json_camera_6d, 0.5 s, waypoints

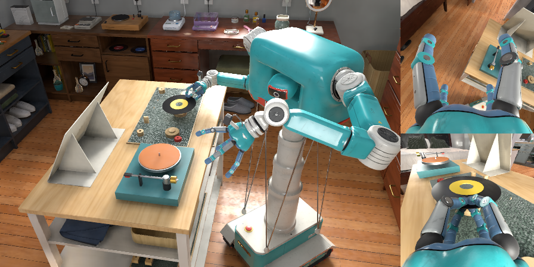R -63 -192 1893, -62 56 -56, -48 29 83, 0, tips 0 -6 121, 7 0 122, 0 7 122, -6 0 122. L 40 59 1038, -78 55 31, -58 -81 -2, 126, tips 0 73 123, 73 0 123, 0 -73 123, -73 0 123. Base. Camera 1026, -3 -81 -58
{"right": {"position": [-0.063, -0.192, 1.893], "rotation": [-0.619, -0.780, -0.092, -0.484, 0.287, 0.827], "gripper": 0.000, "thumb": [0.000, -0.006, 0.121], "index": [0.007, 0.000, 0.122], "middle": [0.000, 0.007, 0.122], "ring": [-0.006, 0.000, 0.122]}, "left": {"position": [0.040, 0.059, 1.038], "rotation": [-0.243, 0.192, -0.951, -0.582, -0.813, -0.016], "gripper": 0.126, "thumb": [0.000, 0.073, 0.123], "index": [0.073, 0.000, 0.123], "middle": [0.000, -0.073, 0.123], "ring": [-0.073, 0.000, 0.123]}, "base": [0.000, 0.000, 0.000]}

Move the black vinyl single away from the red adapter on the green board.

{"right": {"position": [-0.059, -0.198, 1.910], "rotation": [-0.634, -0.767, -0.097, -0.469, 0.281, 0.837], "gripper": 0.000, "thumb": [0.000, 0.011, 0.108], "index": [-0.024, -0.001, 0.094], "middle": [0.000, -0.020, 0.100], "ring": [0.023, 0.000, 0.096]}, "left": {"position": [0.040, 0.059, 1.037], "rotation": [-0.243, 0.193, -0.951, -0.582, -0.813, -0.016], "gripper": 0.126, "thumb": [0.000, 0.073, 0.123], "index": [0.073, 0.000, 0.123], "middle": [0.000, -0.073, 0.123], "ring": [-0.073, 0.000, 0.123]}, "base": [0.000, 0.000, 0.000]}
